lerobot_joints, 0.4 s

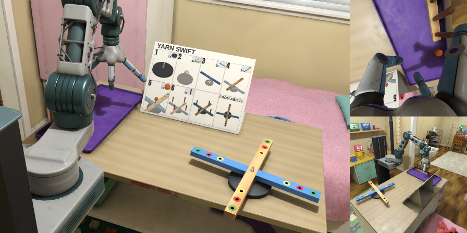R joints -11 0 22 100 0 59 -14, 607 110 150, 0 0 -100, 90 43 0, 44, tips 0 -32 158, 124 0 138, 0 31 158, -124 0 138. Torso joints 584. Base. Camera -529 -485 773, 82 24 -51, 32 -95 7
{"j1.pos": -11.1, "j2.pos": -0.2, "j3.pos": 21.6, "j4.pos": 100.0, "j5.pos": -0.3, "j6.pos": 58.6, "j7.pos": -14.1, "grip.pos": 27, "thumb_x.pos": 0.0, "thumb_y.pos": -31.6, "thumb_z.pos": 157.9, "index_x.pos": 124.1, "index_y.pos": 0.0, "index_z.pos": 138.0, "middle_x.pos": 0.0, "middle_y.pos": 31.3, "middle_z.pos": 157.6, "ring_x.pos": -124.0, "ring_y.pos": 0.0, "ring_z.pos": 138.1, "t1.pos": 584.4, "forward.pos": 0.0, "left.pos": 0.0, "turn_left.pos": 0.0}

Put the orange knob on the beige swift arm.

{"j1.pos": -17.3, "j2.pos": -1.9, "j3.pos": 34.5, "j4.pos": 83.1, "j5.pos": -0.1, "j6.pos": 62.2, "j7.pos": -4.9, "grip.pos": 27, "thumb_x.pos": 0.0, "thumb_y.pos": -31.6, "thumb_z.pos": 157.9, "index_x.pos": 124.0, "index_y.pos": 0.0, "index_z.pos": 137.2, "middle_x.pos": 0.0, "middle_y.pos": 31.4, "middle_z.pos": 157.6, "ring_x.pos": -123.8, "ring_y.pos": 0.0, "ring_z.pos": 137.3, "t1.pos": 584.4, "forward.pos": 0.2, "left.pos": 0.0, "turn_left.pos": 0.0}
